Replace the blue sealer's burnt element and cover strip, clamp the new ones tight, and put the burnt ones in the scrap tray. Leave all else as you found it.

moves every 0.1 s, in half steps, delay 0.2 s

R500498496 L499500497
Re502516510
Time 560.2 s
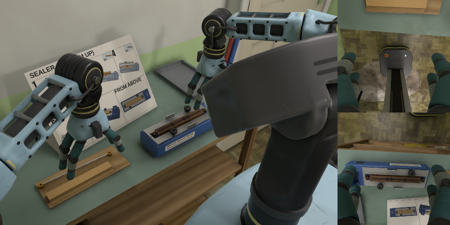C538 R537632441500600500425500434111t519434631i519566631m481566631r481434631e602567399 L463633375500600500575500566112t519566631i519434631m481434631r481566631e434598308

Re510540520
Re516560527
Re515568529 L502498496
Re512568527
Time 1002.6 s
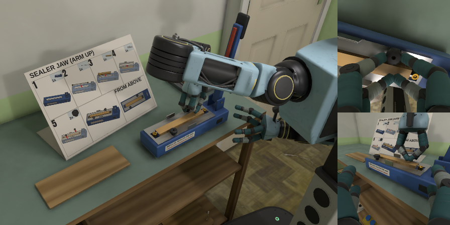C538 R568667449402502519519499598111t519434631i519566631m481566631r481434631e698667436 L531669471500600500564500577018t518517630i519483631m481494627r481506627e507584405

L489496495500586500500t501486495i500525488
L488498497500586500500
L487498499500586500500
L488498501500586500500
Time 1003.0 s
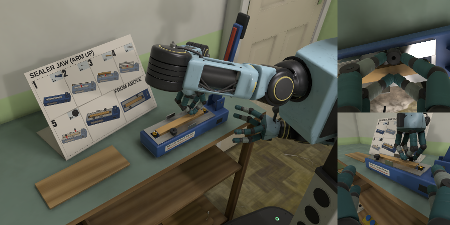C538 R568667449402502519519499598111t519434631i519566631m481566631r481434631e698667436 L529669470500600500593500536018t518517630i519483631m481494627r481506627e506588402

L488498503500586500500
L489498506500586500500
L490496507502586501500
L492496507502586501500
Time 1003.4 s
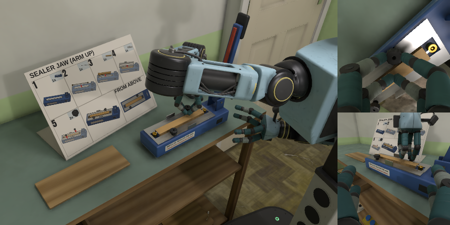C538 R568667449402502519519499598111t519434631i519566631m481566631r481434631e698667436 L526669469500600500599500486018t519517631i519483631m481494627r481506627e506590400

L491498509502584501500
L493498510500584500500
L494498513500586500500
L497498512500570500500
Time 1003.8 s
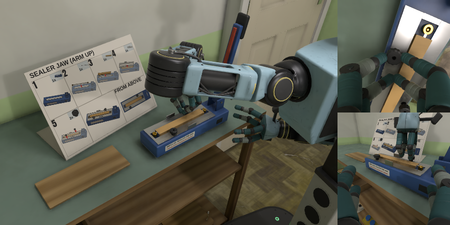C538 R568667449402502519519499598111t519434631i519566631m481566631r481434631e698667436 L524669470500600500580500440018t519517631i519483631m481494627r481506627e506590400

L500498509500544500500
hold
hold
hold
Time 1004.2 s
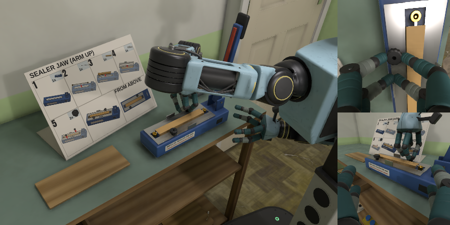C538 R568667449402502519519499598111t519434631i519566631m481566631r481434631e699667436 L523669472500600500553500415018t519517631i519483631m481494627r481506627e506589402

hold
L502498501500500500500
hold
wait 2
L502498501500500500500
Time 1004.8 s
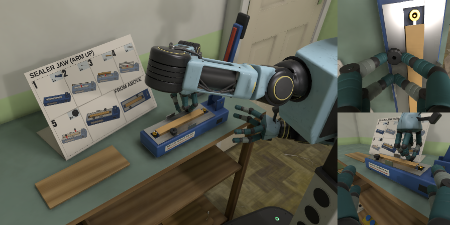C538 R568667449402502519519499598111t519434631i519566631m481566631r481434631e699667436 L523669472500600499551500414018t519518631i519483631m481494627r481506627e506589402

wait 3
Lt500490497i501518493m500507497r500493497
Lt500497499i500505498m500502499r500498499
Lt500501500i500499500m500499500r500501500
Lt500503500i500496500m500497500r500503500
Lt500505500i500495500m500493501r500507501
L503500499t500506500i500493500m500488502r500512502
Lt500504500i500496500m500487503r500513503
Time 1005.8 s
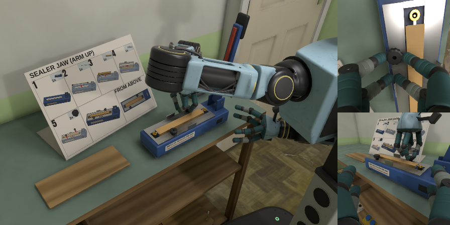C538 R568667449402502519519499598111t519434631i519566631m481566631r481434631e698667436 L523669472500600499551500414024t519521631i519481631m481492627r481508627e506589402

Lt500501500m500490503r500510503
L503498499500490500500m500493502r500507502
L509496495502458501500
L514496493502426501500
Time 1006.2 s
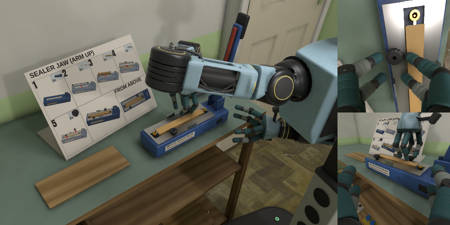C538 R568667449402502519519499598111t519434631i519566631m481566631r481434631e698667436 L523669472500600499551500414033t519525631i519476631m481479630r481521630e506589402

L518496491500404500500
L518496491500396500500m500499500r500501500
L518498491500394500500
L519500493500392500500
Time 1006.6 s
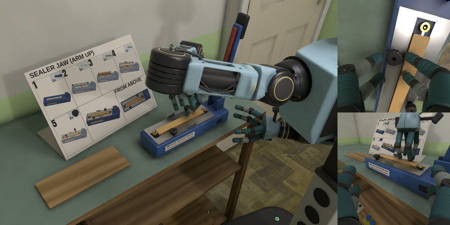C538 R568667449402502519519499598111t519434631i519566631m481566631r481434631e698667436 L524668471500600500582500442032t519525631i519476631m481477631r481523631e506589401

L520500496500392500500
L521500499500394500500
L519500502500394500500
L517500506500394500500
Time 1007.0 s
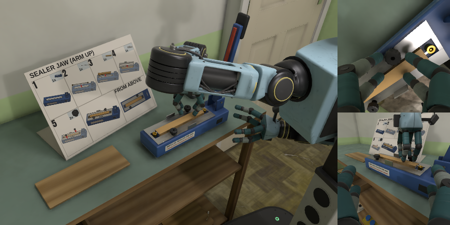C538 R568667449402502519519499598111t519434631i519566631m481566631r481434631e698667436 L527668470500600500600500502032t519525631i519476631m481476631r481524631e506588401

L518500508500392500500
L516498512500392500500
L515498511500392500500
L511498514502394501500
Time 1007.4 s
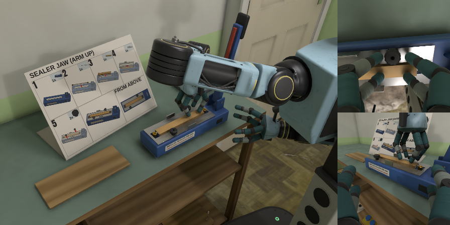C538 R568667449402502519519499598111t519434631i519566631m481566631r481434631e698667436 L530669471500600500580500560032t519525631i519476631m481476631r481524631e507585404

L510498516502394501500e501488521
L508498517500394500500
L503498517500392500500
L501500516500392500500
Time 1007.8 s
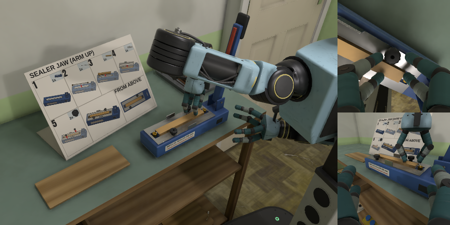C538 R568667449402502519519499598111t519434631i519566631m481566631r481434631e698667436 L532668473500600500529500596032t519525631i519476631m481476631r481524631e507581408

L500500515502392501500
L497500516502394501500
L493500515500394500500
L491500514501394498500
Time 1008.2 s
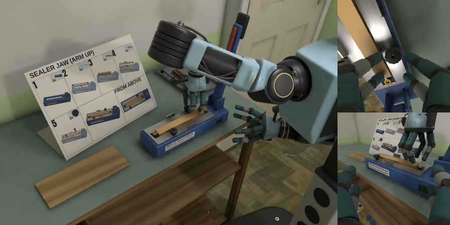C538 R568667450402502519519499598111t519434631i519566631m481566631r481434631e698667436 L532668476500600500466500594032t519525631i519476631m481476631r481524631e508579412

L490498513500392500500
L488498512502392501500
L485498508500392500500
L485498504500394500500
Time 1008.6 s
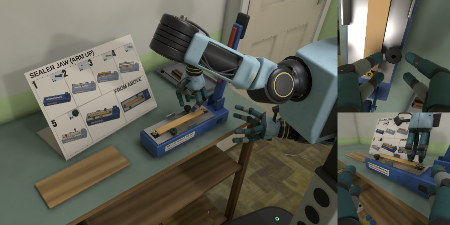C538 R568667450402502519519499598111t519434631i519566631m481566631r481434631e698667436 L530669479500600500417500556032t519525631i519476631m481476631r481524631e509576415

L485498500500394500500e503492499
L486498496500394500500
L486498496500394500500
L485498493500394500500
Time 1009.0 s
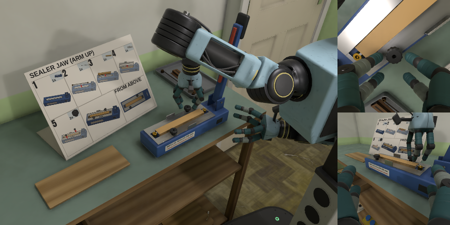C538 R568667450402502519519499598111t519434631i519566631m481566631r481434631e698666436 L527669479500600500400500496032t519525631i519476631m481476631r481524631e510574416

L486498491499392502500
L489498490499400502500
L494498493500432500500
L498500495500466500500
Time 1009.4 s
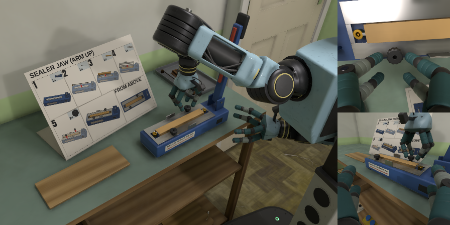C538 R568667450402502519519499598111t519434631i519566631m481566631r481434631e698666435 L524668478500600500422500438032t519525631i519476631m481476631r481524631e511572416

hold
hold
L503498499
hold
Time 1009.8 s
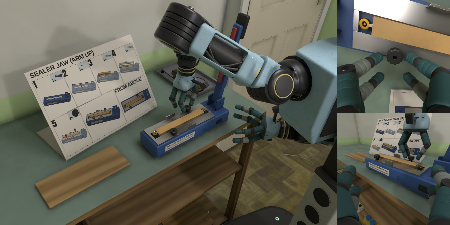C538 R568667450402502519519499598111t519434631i519566631m481566631r481434631e698666435 L523669477500600500437500422032t519525631i519476631m481476631r481524631e512570415

hold
L500502500
hold
L500502500
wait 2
Lt499493500i500505500m500507500r500493500
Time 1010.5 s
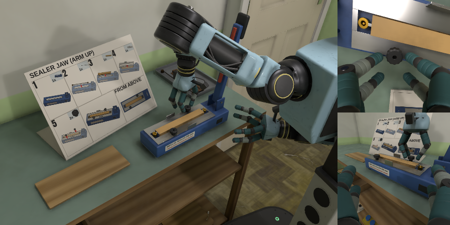C538 R568667450402502519519499598111t519434631i519566631m481566631r481434631e698666435 L523669478500600500437500422032t519525631i519476631m481476631r481524631e512571416

Lt499490500m500510500r500490500
Lt500495500i500505500m500504500r500495500
Lt500501500i500505500m500505500r500495500
Lt500499499i500501500m500501500r500499500
Lt500491497i500509497m500509497r500491497
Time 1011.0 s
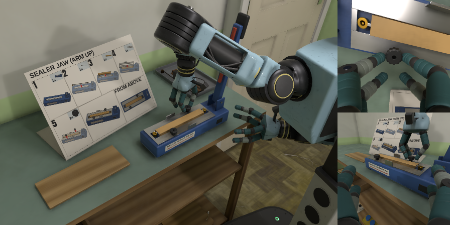C538 R568667449402502519519499598111t519434631i519566631m481566631r481434631e698666435 L523669477500600500437500422023t518519632i519480631m481483631r481517631e512571416

Lt500485495i500516493m500516493r500484493
Lt500482493i500522490m500521490r500479490
L504498500502506501500m500515493r500485493
L507498503500530500500
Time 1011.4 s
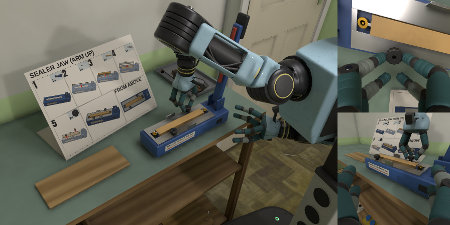C538 R568667450402502519519499598111t519434631i519566631m481566631r481434631e698666435 L523669478500600500437500422020t518518631i519482631m481490629r481510629e512571416

L511498505500556500500
L513498506500576500500t500484494
L515498507500584500500
L515498505500586500500
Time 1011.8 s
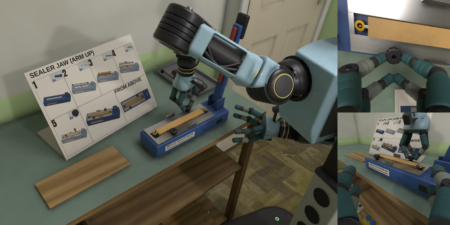C538 R568667450402502519519499598111t519434631i519566631m481566631r481434631e698666435 L523669478500600500427500432018t518517630i519483631m481494627r481506627e512571416

L516498503500586500500
L515498500500586500500
L516498499500586500500e492516494
L515498496500586500500i500523490
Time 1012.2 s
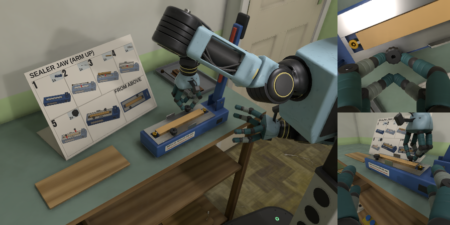C538 R568667450402502519519499598111t519434631i519566631m481566631r481434631e698666435 L525669479500600500403500475018t518516630i519482631m481494627r481506627e511573417

L516498494500586500500
L515498492500586500500
L513498491500584500500
L512498488500584500500
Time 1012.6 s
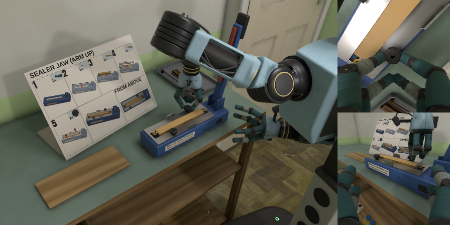C538 R568667450402502519519499598111t519434631i519566631m481566631r481434631e698666435 L528669479500600500403500526018t518516630i519481631m481494627r481506627e510575416

L510498487500586500500
L509498486499586502500
L507498485501586503500
L505498485502586501500t501487495
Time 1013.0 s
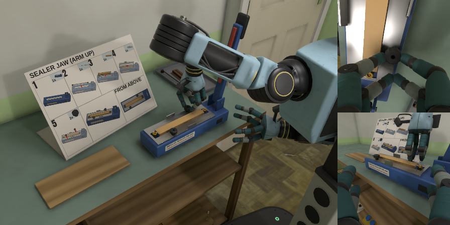C538 R568667450402502519519499598111t519434631i519566631m481566631r481434631e698666435 L530669478500600500428500569018t518516630i519481631m481494627r481506627e509577415

L501498483500586500500
L499498484500586500500
L496498485499586502500
L496498485499586502500
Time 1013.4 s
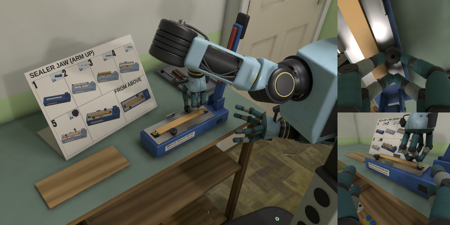C538 R568667450402502519519499598111t519434631i519566631m481566631r481434631e698666435 L532669476500600500470500595018t518516630i519482631m481494627r481506627e508579412

L493498486499586502500e494522475
L491496487500584500500
L491498487502584501500
L488498488502586501500
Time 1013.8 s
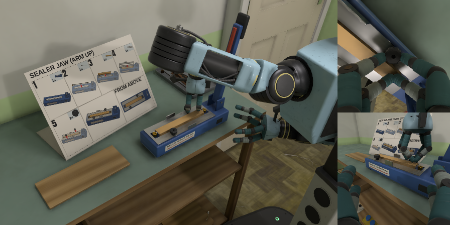C538 R568667449402502519519499598111t519434631i519566631m481566631r481434631e698666436 L532669473500600500521500598018t518516631i519482631m481494627r481506627e507581409

L487498490501586503500
L485498493499586502500
L485498495499584502500
L484498497499584502500
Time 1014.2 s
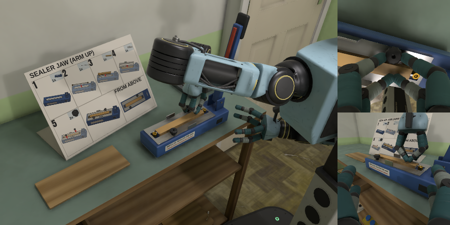C538 R568667449402502519519499598111t519434631i519566631m481566631r481434631e698667436 L531669471501600500565499576018t519517631i519482631m481494627r481506627e507586404

L483498499502586501500
L484498501502586501500
L483498503502586501500
L484498506502584501500
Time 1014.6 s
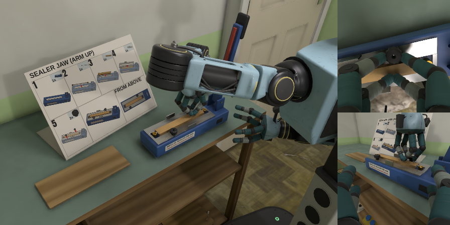C538 R568667449402502519519499598111t519434631i519566631m481566631r481434631e698667436 L529669469500600499594500535018t519517631i519482631m481494627r481506627e506588402

L485498508502584501500
L486498511502584501500
L485498513499586502500
L487498514499586502500
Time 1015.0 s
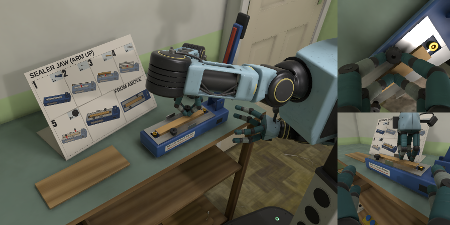C538 R568667449402502519519499598111t519434631i519566631m481566631r481434631e698667436 L526669469501600500599499485018t519517631i519482631m481494627r481506627e506590400

L489498515500586500500
L490498517502586501500
L492498516502578501500
L498498514502554501500
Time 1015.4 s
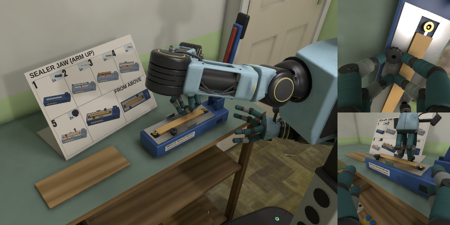C538 R568667449402502519519499598111t519434631i519566631m481566631r481434631e699667436 L523669470500600499579499439018t519517631i519483631m481494627r481506627e506590401

hold
hold
hold
hold
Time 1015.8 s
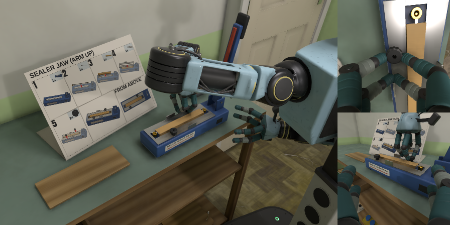C538 R568667449402502519519499598111t519434631i519566631m481566631r481434631e699667436 L522669471500600500552500415018t519518631i519483630m481494627r481506627e506589402

L504500502500500500500
hold
hold
hold
Lt500488496i500518493m500509496r500491496
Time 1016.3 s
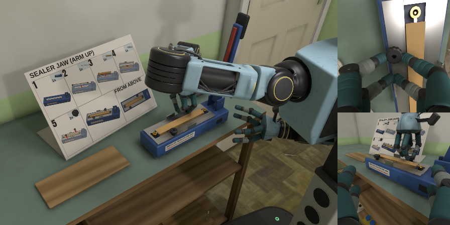C538 R568667449402502519519499598111t519434631i519566631m481566631r481434631e699667436 L522669471500600499551500414018t519517631i519483630m481494627r481506627e506589402

Lt500495499i500507498m500503499r500497499
Lt500501500i500499500m500499500r500501500
Lt500503500i500497500m500497500r500503500
L504500502t500505500i500495500m500495500r500505500
Lt500508500i500493500m500488502r500512502
Lt500509501i500495500m500487503r500513503
Lt500509501i500498500m500489503r500511503
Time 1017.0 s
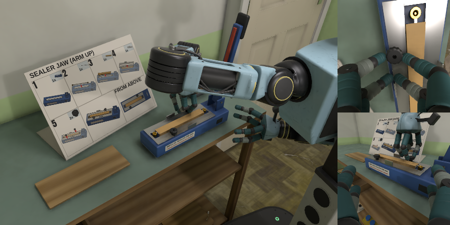C538 R568667449402502519519499598111t519434631i519566631m481566631r481434631e699667436 L522669472500600500551500414023t518519631i519480631m481491628r481508628e506589402

Lt500509501m500493502r500507502
Lt500509501m500496501r500505501
L506500496500494500500t501510501
L510498493500466500500t501510502m500498500
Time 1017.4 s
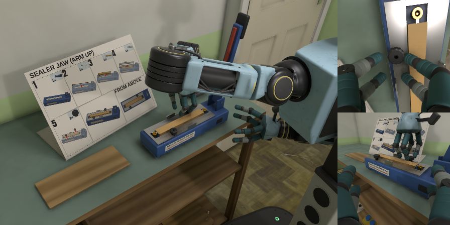C538 R568667450402502519519499598111t519434631i519566631m481566631r481434631e698667436 L522669472500600500551500414030t518522630i519476631m481479631r481521631e506589402

L516498490500432500500t501511502
L518498489500406500500
L518498491500396500500t500501500i500502500m500502500r500498500
L517500492500392500500t500490498i500511497m500511497r500489497
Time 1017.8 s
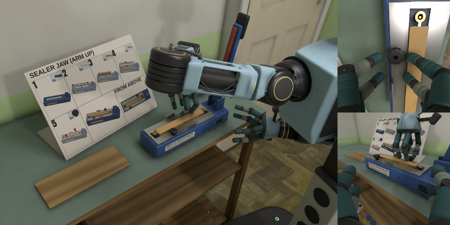C538 R568667449402502519519499598111t519434631i519566631m481566631r481434631e698667436 L523669471500600500564500423038t519530631i519476631m481476631r481523631e506589401

L519500493500392500500t499483496i500519493m500520493r500481493
L519500498502392501500t500482496i500521492m500521492r500479492
L521498499500394500500t500501501i500493502m500491502r500509502
L520498500500394500500t500504502i500491503m500484505
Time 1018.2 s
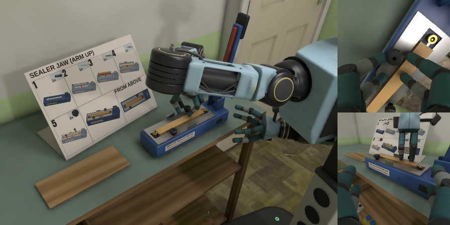C538 R568667449402502519519499598111t519434631i519566631m481566631r481434631e698667436 L525669470500600500597500475025t519523630i519483629m481485629r481515629e506589400

L519498502500392500500t500505502i500490502
L517498506500392500500t500502501i500494501
L518500508500392500500i500499500
L516500512500394500500i500501500
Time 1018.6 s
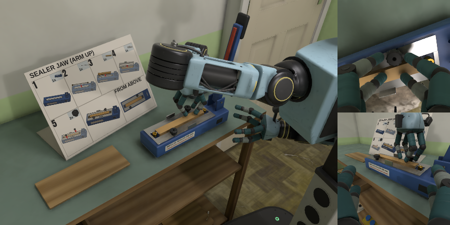C538 R568667449402502519519499598111t519434631i519566631m481566631r481434631e698667436 L528669470500600500593500537031t519524631i519476631m481479630r481521630e507586402

L513500515500394500500
L510498516500394500500
L506498516502392501500e501488521
L504498515502392501500
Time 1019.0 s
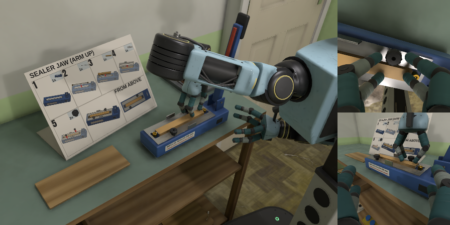C538 R568667449402502519519499598111t519434631i519566631m481566631r481434631e698667436 L531669472500600500553500585033t519525631i519475631m481476631r481523631e507583406

L503500517502392501500
L501500516500394500500
L500500515500394500500
L495500515500394500500
